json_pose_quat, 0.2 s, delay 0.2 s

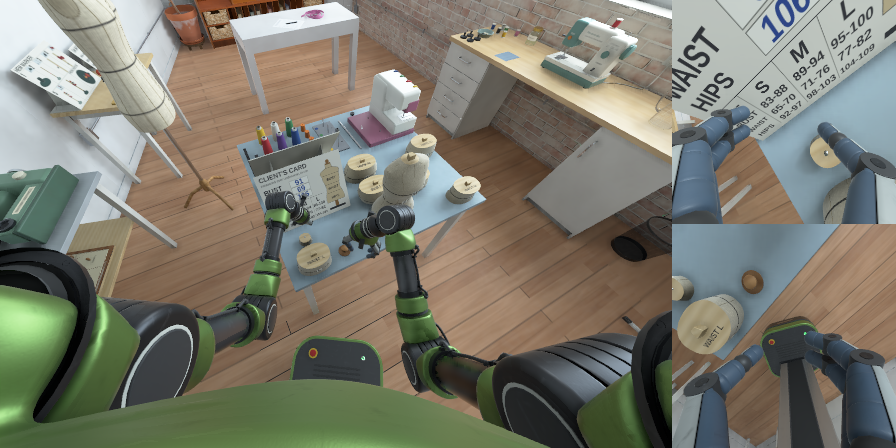R 445 -46 213, 0 0 -100, -18 -98 0, 45, tips 0 -32 146, 12 31 147, -12 30 147. L 621 224 115, 45 29 -85, -16 -91 -39, 74, tips 0 46 145, 12 -45 147, -12 -45 146. Base. Camera 102 7 926, 53 5 -85, 9 -100 0
{"right": {"position": [0.445, -0.046, 0.213], "rotation": [0.001, 0.996, -0.088, -0.001], "gripper": 0.045, "thumb": [0.000, -0.032, 0.146], "index": [0.012, 0.031, 0.147], "middle": [-0.012, 0.030, 0.147]}, "left": {"position": [0.621, 0.224, 0.115], "rotation": [0.176, -0.954, 0.121, -0.211], "gripper": 0.074, "thumb": [0.000, 0.046, 0.145], "index": [0.012, -0.045, 0.147], "middle": [-0.012, -0.045, 0.146]}, "base": [0.000, 0.000, 0.000]}

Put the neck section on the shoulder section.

{"right": {"position": [0.446, -0.046, 0.213], "gripper": 0.046, "middle": [-0.012, 0.031, 0.147]}, "left": {"position": [0.586, 0.206, 0.076], "rotation": [0.064, -0.985, -0.141, -0.080], "gripper": 0.075, "thumb": [0.000, 0.047, 0.145]}}
